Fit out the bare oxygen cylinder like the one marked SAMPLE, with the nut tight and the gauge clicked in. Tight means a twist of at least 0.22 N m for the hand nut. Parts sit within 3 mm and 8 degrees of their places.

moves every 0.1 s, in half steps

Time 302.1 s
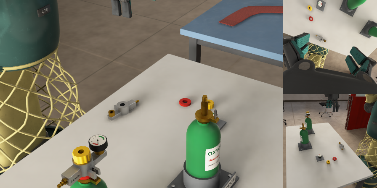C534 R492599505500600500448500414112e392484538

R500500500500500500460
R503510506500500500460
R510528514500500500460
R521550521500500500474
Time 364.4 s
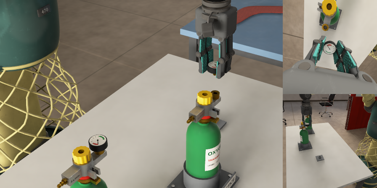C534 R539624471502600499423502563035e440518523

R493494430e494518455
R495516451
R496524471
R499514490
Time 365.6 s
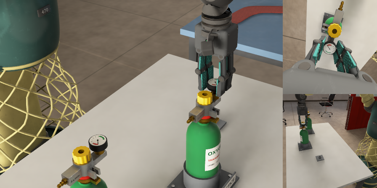C534 R537630460502600499423502564035e441523515

R502514500
R500516500
R500514500
R500506502
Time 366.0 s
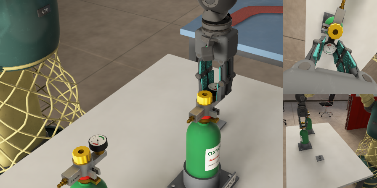C534 R537633460502600499423503564035e442524515

R500506502
R500506502500500500500
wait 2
R500502502
R500498502
R500496502
hold
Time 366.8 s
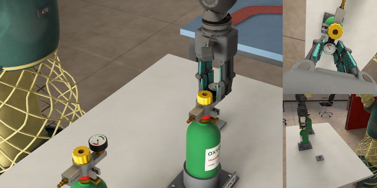C534 R537633460502600499423503563035e442524515

hold
R500496502500500500529
hold
hold
hold
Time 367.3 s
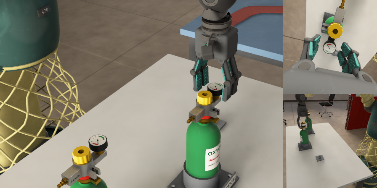C534 R537632460502600499423503563064e442524515

hold
hold
R500492500
R500478500
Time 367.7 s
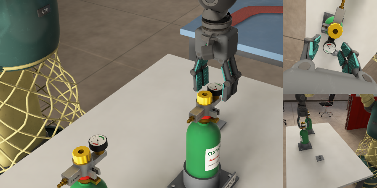C534 R538632460502600499423502563064e441524515

R500462500
R498450502
R498440502
R498434498
